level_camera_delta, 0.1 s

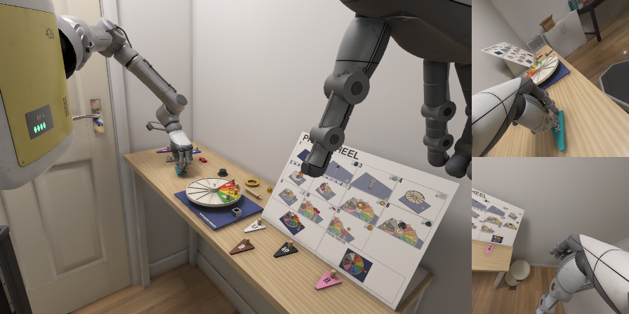R 123 80 215, 0 100 0, 99 0 16, 104, tips 9 -10 133, 25 112 135, 7 113 135, -11 113 131. L -195 484 1051, 6 100 -7, -66 9 75, 3, tips 17 -42 134, 26 -61 136, 6 -60 135, -11 -44 65. Base. Camera 519, 2 38 93, 100 -5 0

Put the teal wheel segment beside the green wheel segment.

R500500500 L504464493499503499497t500493498i499504499m500503499r500499498 B500500500
